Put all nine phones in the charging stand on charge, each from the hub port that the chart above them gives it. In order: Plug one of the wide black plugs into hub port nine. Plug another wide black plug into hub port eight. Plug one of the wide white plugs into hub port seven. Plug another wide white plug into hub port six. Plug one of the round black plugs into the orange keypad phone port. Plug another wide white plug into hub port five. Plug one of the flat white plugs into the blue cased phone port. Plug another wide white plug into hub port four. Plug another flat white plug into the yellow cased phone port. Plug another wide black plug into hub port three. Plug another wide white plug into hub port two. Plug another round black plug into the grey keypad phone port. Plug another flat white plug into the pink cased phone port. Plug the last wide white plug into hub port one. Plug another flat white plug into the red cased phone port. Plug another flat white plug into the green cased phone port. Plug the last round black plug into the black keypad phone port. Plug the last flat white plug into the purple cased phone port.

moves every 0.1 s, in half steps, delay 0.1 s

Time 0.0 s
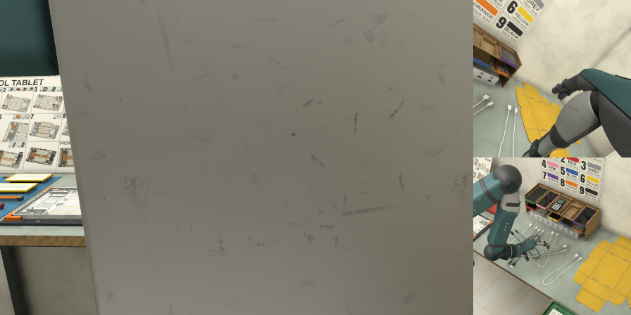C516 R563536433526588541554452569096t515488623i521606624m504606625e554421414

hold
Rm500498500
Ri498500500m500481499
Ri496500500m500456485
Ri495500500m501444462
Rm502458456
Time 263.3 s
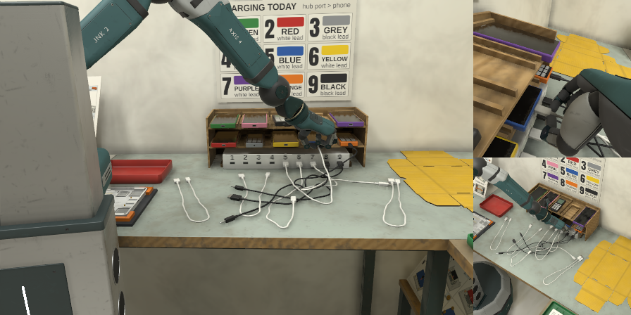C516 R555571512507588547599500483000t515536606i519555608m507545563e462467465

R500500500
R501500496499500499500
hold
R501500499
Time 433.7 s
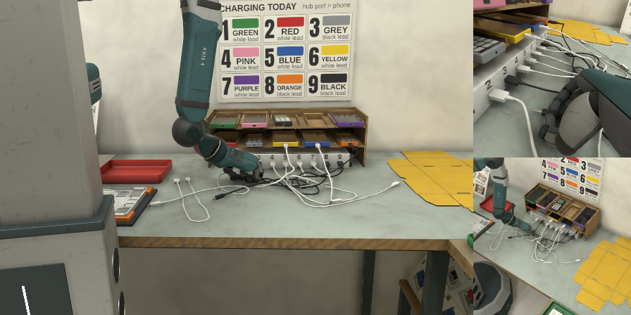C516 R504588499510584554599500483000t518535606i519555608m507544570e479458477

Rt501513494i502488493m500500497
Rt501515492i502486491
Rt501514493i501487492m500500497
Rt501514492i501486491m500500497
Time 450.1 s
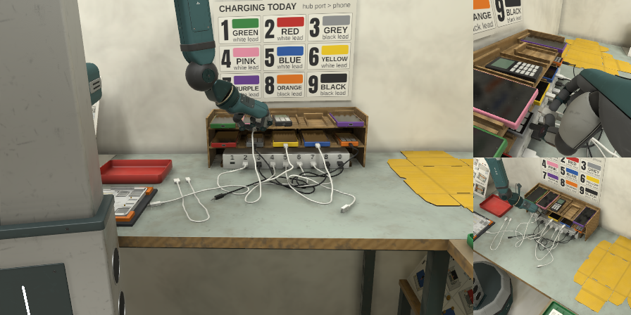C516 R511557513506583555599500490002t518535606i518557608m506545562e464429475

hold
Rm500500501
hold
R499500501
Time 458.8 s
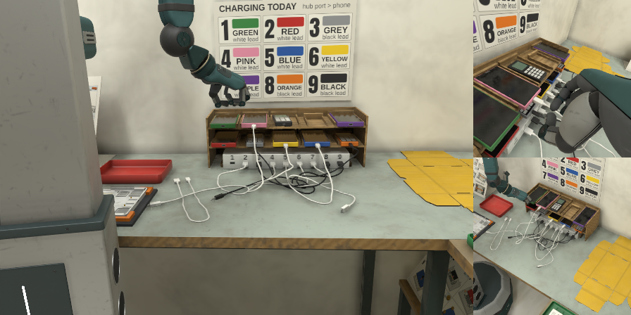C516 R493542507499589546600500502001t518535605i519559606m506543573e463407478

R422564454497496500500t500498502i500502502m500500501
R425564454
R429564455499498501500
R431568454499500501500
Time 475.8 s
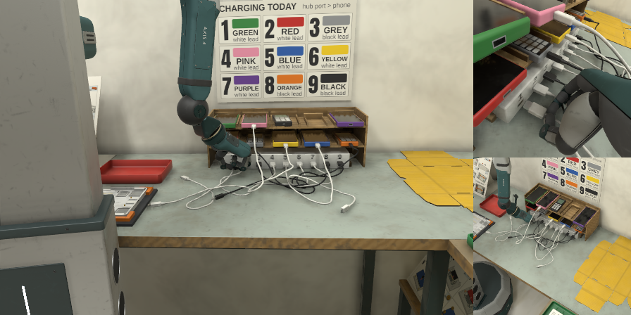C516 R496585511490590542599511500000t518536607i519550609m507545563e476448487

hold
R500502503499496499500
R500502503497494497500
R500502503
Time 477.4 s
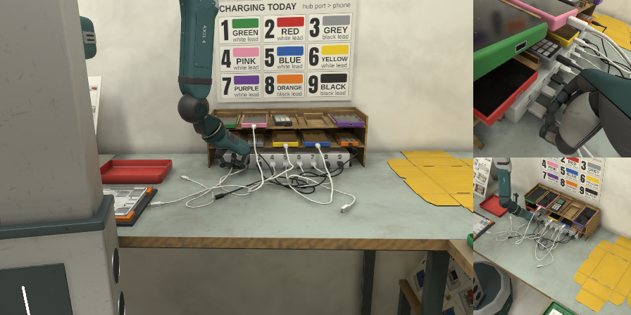C516 R496584513489591540599510504000t518536607i519551609m507545563e474447489

R500500508499498499500
R502500513499496499500
R502500513
R500500511
R502500513t503522485i505480482
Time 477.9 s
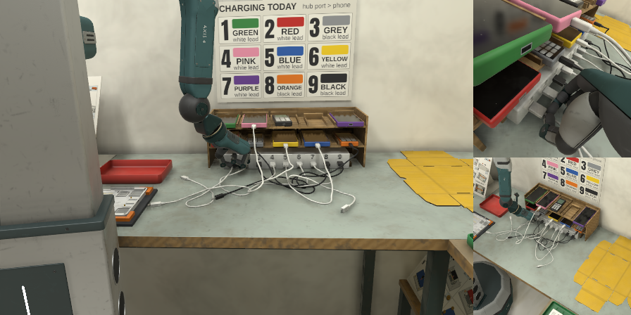C516 R496584514488591540599510506000t518536607i519551609m507545563e474447489

R503500514
hold
hold
R502500510
R502500507
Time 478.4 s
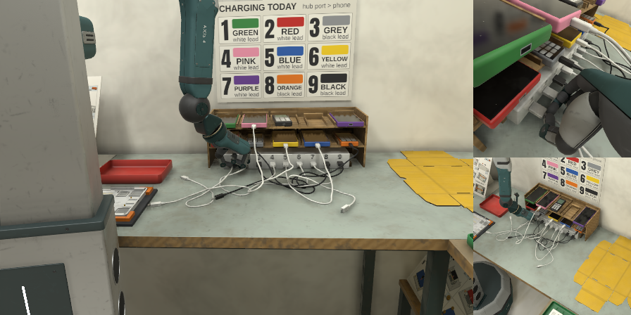C516 R496584514488591540599510505000t518536607i519551609m507545563e474447489

hold
hold
R499500501500500500500
hold
hold
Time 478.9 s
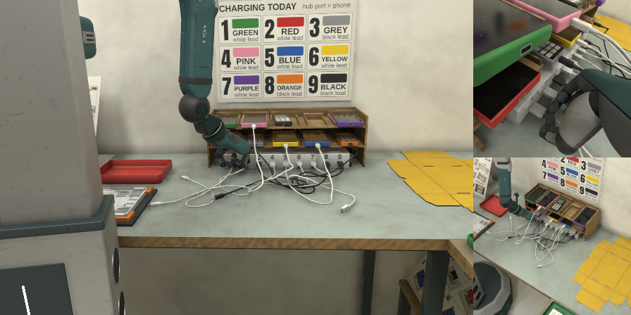C516 R496584514489591540599510505000t518536607i519551609m507545563e474447489

hold
hold
Rt502518488i504484486m500500502
Rt501507494i501498494m499500504
Rt500496498i499511498m500497508
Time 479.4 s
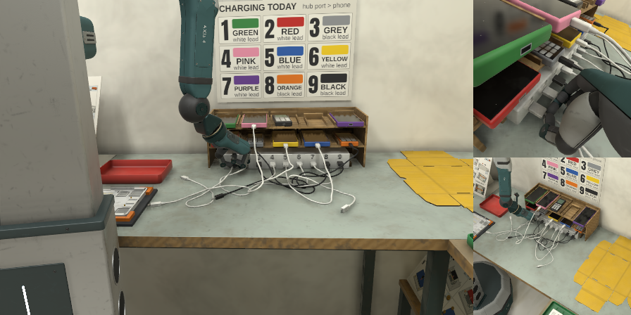C516 R496584514489591540599510505000t518536607i519550609m507545563e474447489

Rt500493499i499514499m500499506
Rt499491501i498515501
Rt499494501i498513502m500500502
Rt500498501i498511502m500500502
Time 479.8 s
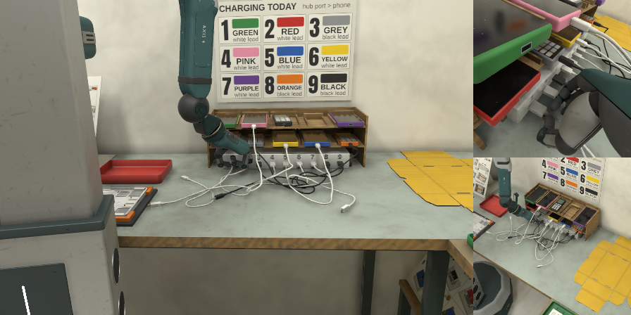C516 R495584514489591540599510505007t518530606i518560606m507543570e474447489

Rm499500504
R504494504i499507502
R503484503
R499474499500498497500m500500501
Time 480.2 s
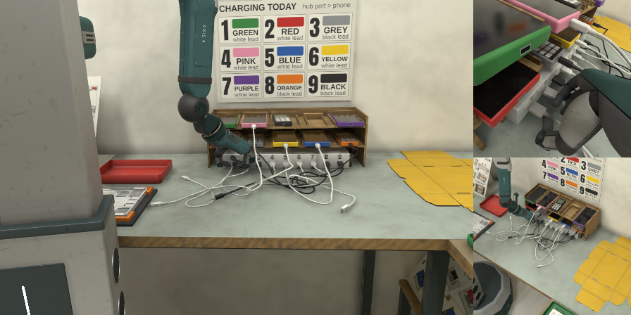C516 R496584514489591540599510505013t518528607i517569607m506543574e474446489

R496470493501496493500i500497500
R494474489498496493500i501494500
R487484488497494494500i501494500
R481488488497494497500i501495499
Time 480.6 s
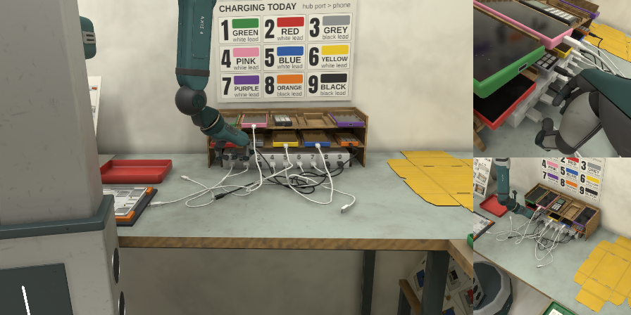C516 R496579513491591540600506507014t518528607i517570608m506543574e474441488

R478488488497494497500i500498499
R475488485494492497500
R473488482493490496500
R473488482493488496500
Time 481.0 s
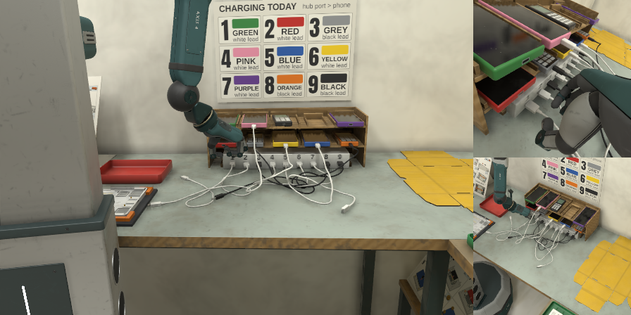C516 R491575510492593536599504512011t518529607i518565607m506543574e473439488

R470488483493488496500
R468488481490486496500
R470490483489484495500
R470490483489482495500
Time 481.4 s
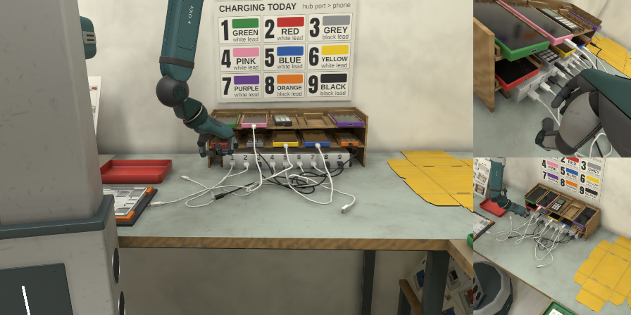C516 R485573505492595529598502521011t518528607i518565607m506543574e472436488

R468492481487482496500
R467492483486478495500
R467494483484476493500
R467494483484474493500
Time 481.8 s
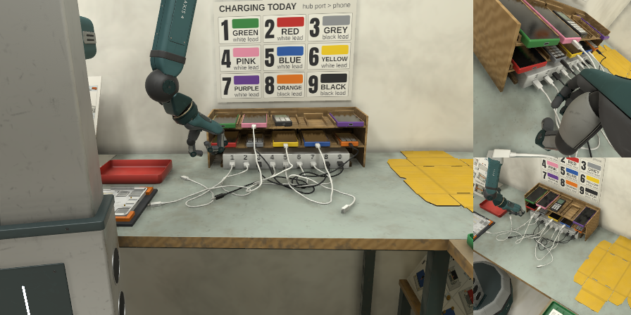C516 R478571501493598519594500535011t518528607i518565607m506543574e471434488

R467494483483472492500
R467496483483470489500
R467498483483470489500
R467500483484470488500
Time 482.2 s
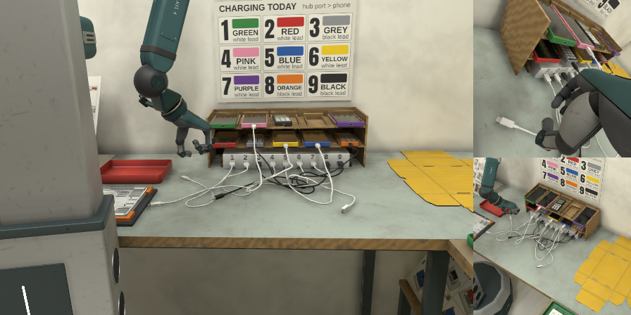C516 R471570496497600505584500554011t518528607i518565607m506543574e470433490

R467500483485470486500
R467500483485470486500
R467502483487470488500
R466504484488470486500
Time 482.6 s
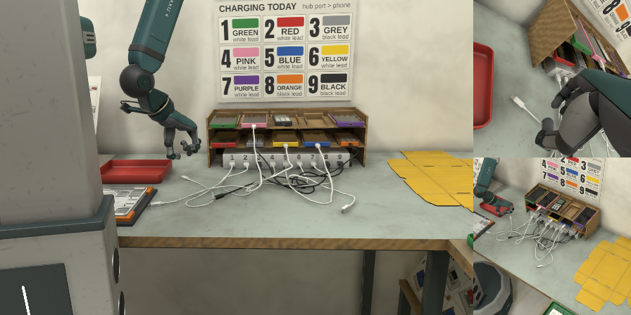C516 R464570492507600494570500572011t518528607i518565607m506543574e469435492

R467506483490470485500
R467506483490472485500
R468506484491474486500
R468508484491476486500
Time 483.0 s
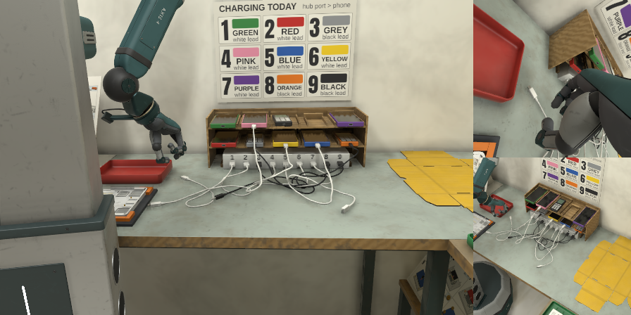C516 R458571488520597488552500585011t518528607i518565607m506543574e467441496

R471510484494478486500
R480508489497486492500
hold
R500500500500498500500
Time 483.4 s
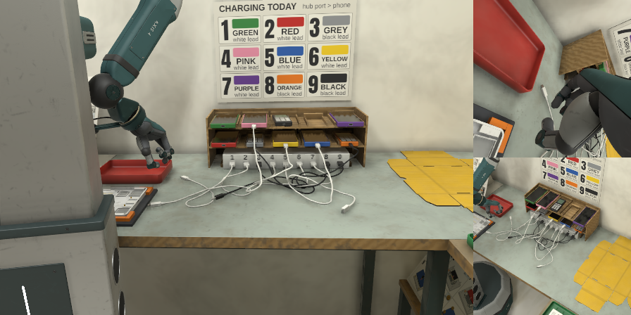C516 R452572485530594487539500592011t518528607i518565607m506543574e466449500

hold
R500500500500500500500
hold
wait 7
B496500500
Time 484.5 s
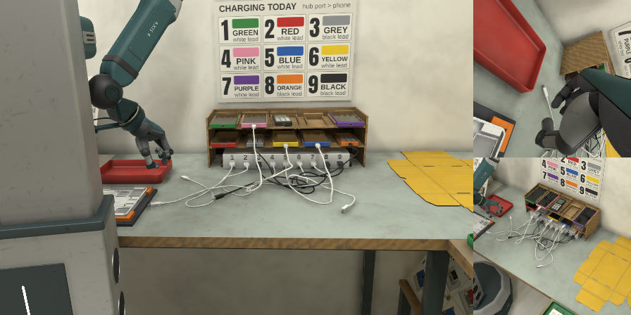C516 R452572485531594487538500592011t518528607i518565607m506543574e466450500

B483500500
B467500500
B456500500
B453500500
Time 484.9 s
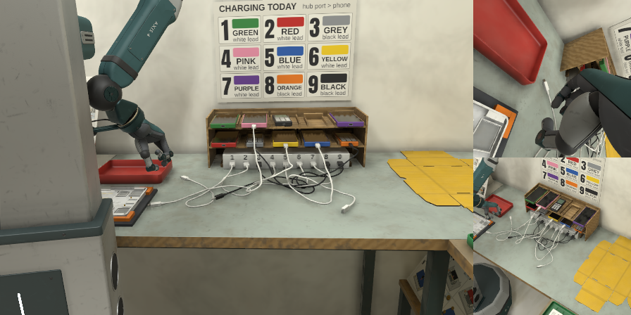C516 R453573481531594487538501593011t518528607i518565607m506543574e467450493

B459500500
R499500504 B472500500
B488500500
hold
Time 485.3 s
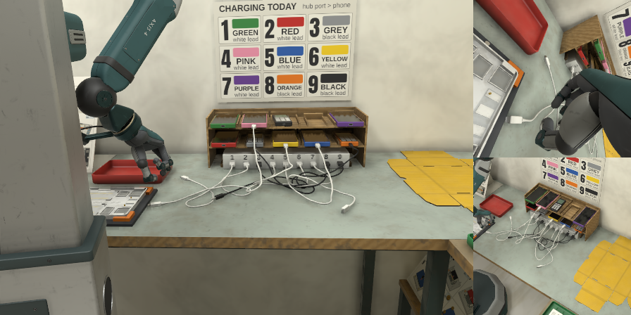C516 R455572462531594487538500593011t518528607i518565607m506543574e469450476

hold
hold
hold
hold
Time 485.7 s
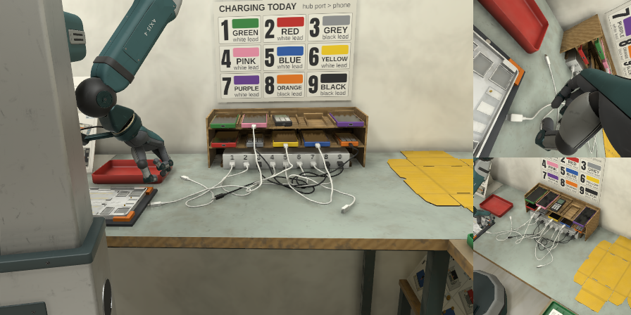C516 R456572461531594487538500593011t518528607i518565607m506543574e470449475

hold
R497522497497488492500t500499499i500502500
R493546493495478482500
R488558492495476479500t500499500
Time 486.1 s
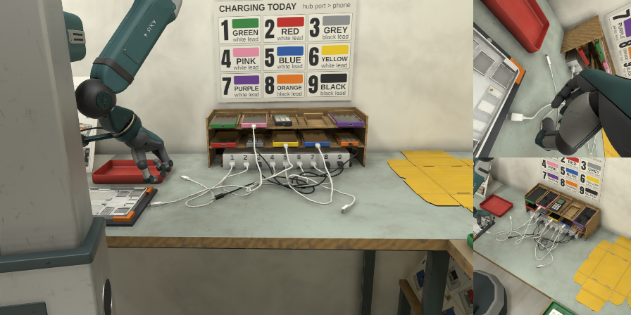C516 R456573461532594487537500593011t518528607i518565607m506543574e470452476

R487558496495478482500
R490550499497484486500
R494536500497490492500
R497520500
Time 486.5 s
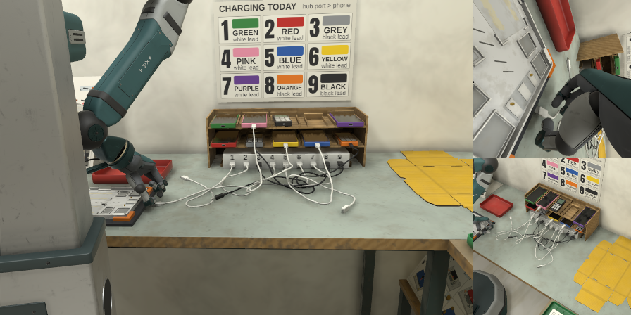C516 R454586460548587491520500598013t518528606i518567607m506543574e467471477

R497506500500498500500
R499504499500500500500
R500504500i500500501
R500502500t500505500i500496501
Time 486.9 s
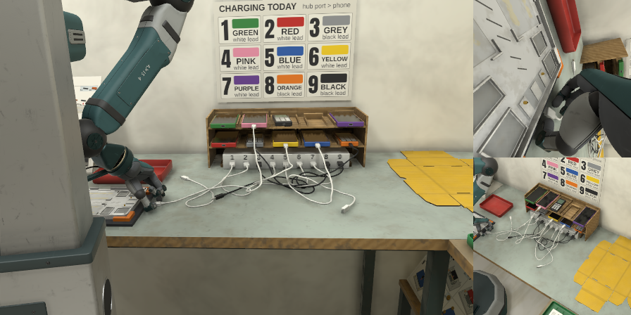C516 R454588460549587491517500598012t517528606i517567607m506543574e466473478

R503500500t501505500
R504500498500502500500
Ri500495500
hold
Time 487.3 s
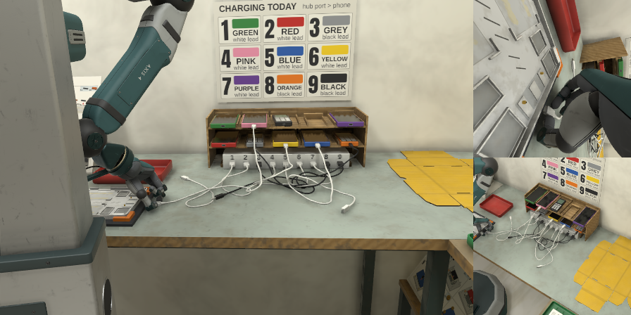C516 R454588460549587491518500598007t518532606i518564607m506543574e467473477

Rt500501500
R500500500500502503500t500499500i500499500
R503500500502508507500t500505497i501493497m500500498
R507500501503516514500t501512494i502487494m500500497
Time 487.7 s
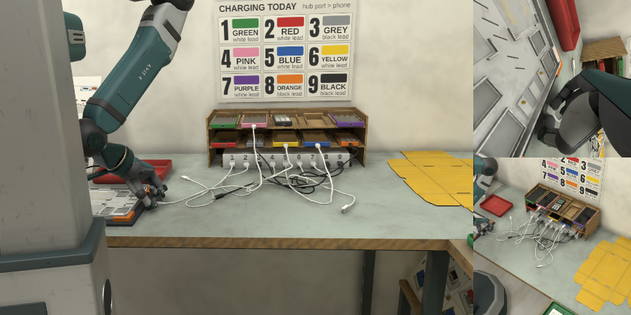C516 R454588460548587491519500598004t518533606i518561607m506543574e467473477

R507500501503520517500t502514493i503486493m500500497
R507500501505522518500t501510496i502490495m500500497
R507500501505522518500t500505498i501494498m500500497
R509500503506524517500t500502499i499497499m500500497
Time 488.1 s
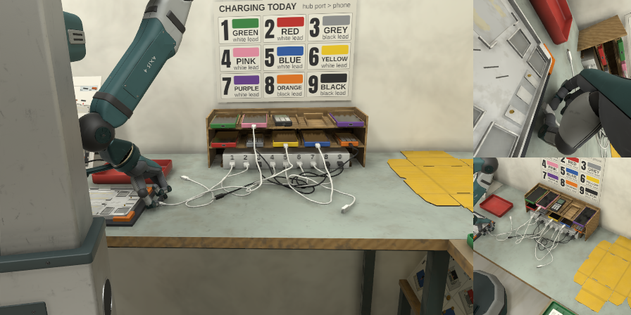C516 R455588460535593488534500594001t518535605i520558607m506543570e469468476

R507502504508524518500t500500499i500499499m500500497
R509502505508526518500m500500497
R509500505509526517500t499500500m500501498
R509500505510528515500i500499500
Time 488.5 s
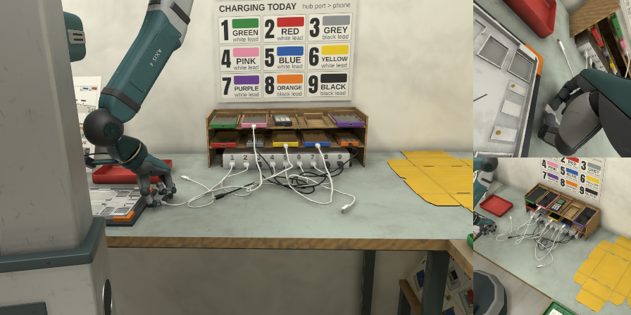C516 R456588461520597488551500586002t518534605i519558607m506543567e471463474

R509500505512528517500m500500501
R507500507512530517500
R507500507513530515500t501501500i500498500
R507500507515530514500m500500501
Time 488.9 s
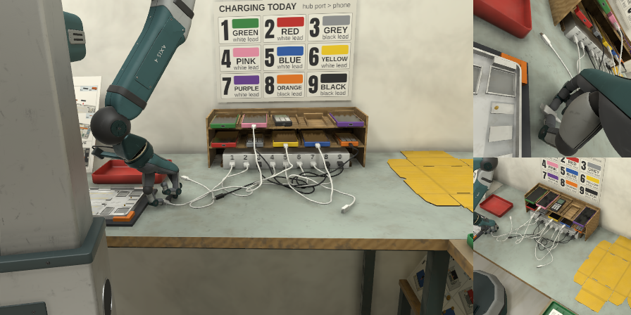C516 R457588462506600494568500573002t517534606i519558607m506544567e473461473

R507500507515530514500i500499500m500500502
R507502507517530514500
R506502508519530512500t499500500m500500502
R506502508519530512500m500500502
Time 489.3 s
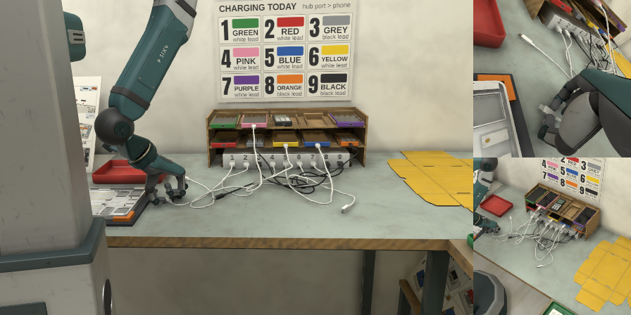C516 R458588464496600507583500556002t518534606i519558608m506543569e474460471

R504502507519530512500m500500502
R504500507520528511500m500500502
R505500510520526508500t501500500m500500502
R506502511521524506500
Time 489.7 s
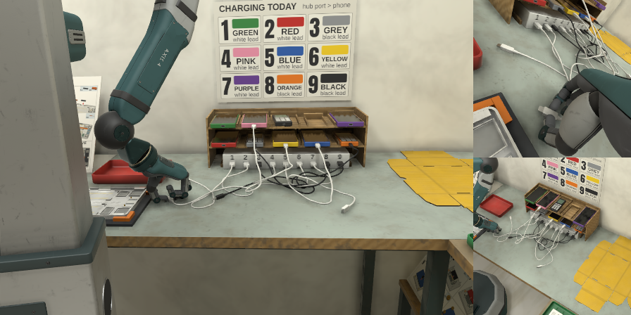C516 R459588467491597523593500536002t517534606i519558608m506543571e474462471

R505502510521524506500
R503502508521522506500
R503500511523520505500
R503500511523518502500m500500501
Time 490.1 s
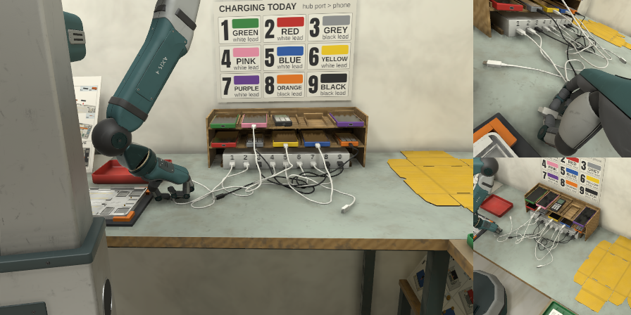C516 R460588470492592539598500520002t518534606i519558608m506543572e474466471

R503502511523518502500
R502502510523516502500
R503502511523514502500
R503502511523514502500
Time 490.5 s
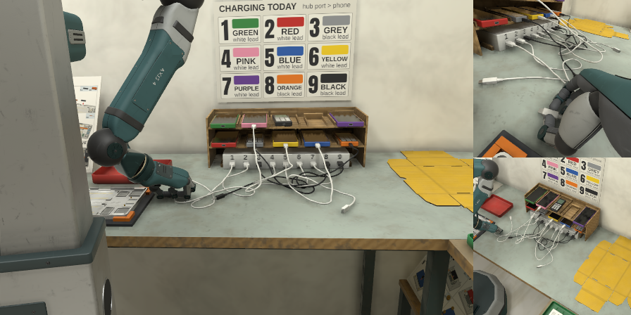C516 R461588473496583555600500507002t518534606i519558608m506543573e473472471

R503502511521512501500
R503502508520510499500
R503502506514506500500
hold
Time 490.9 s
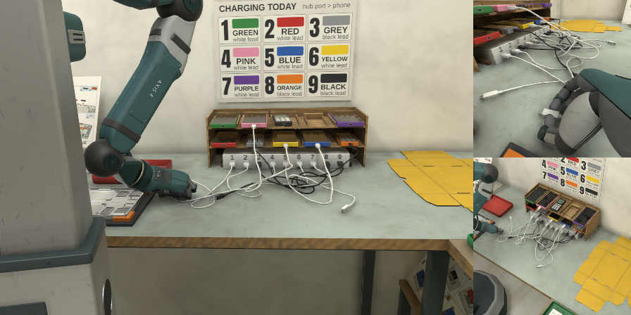C516 R462588475501574567600500499002t518534606i519558608m506543572e471478471

hold
hold
R500502500497498500500t500505498i501496498
R501502501494496500500t501512494i502490494m500501498
R500502503493496502500t501518490i503484490m500500497
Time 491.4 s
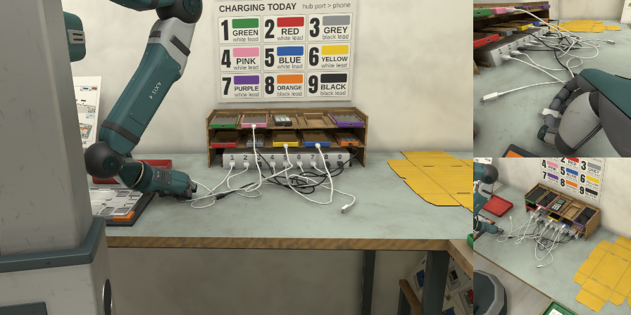C516 R462588475501573568600500498002t518534606i519558608m506543572e471479471

R500500503494496500500t502520488i503482488m500500497
R500500500t502518490i503483490m500500497
Rt502517490i503484490m500500497
Rt501514492i502487492m500500497
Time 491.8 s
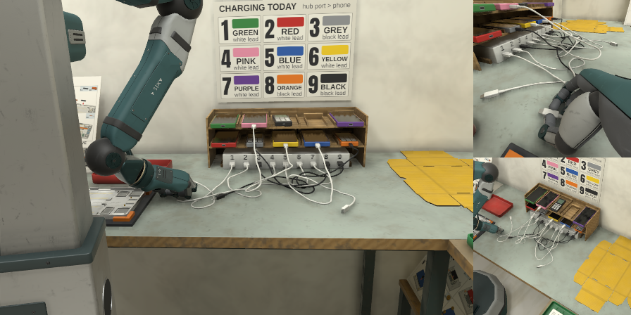C516 R462588476500576565600500501001t518535606i519558608m506543569e471477472

Rt501516491i503485491m500500497
Ri502486491m500500497
Rt501512494i500489493m500500497
Rt501514492i501487491m500501498
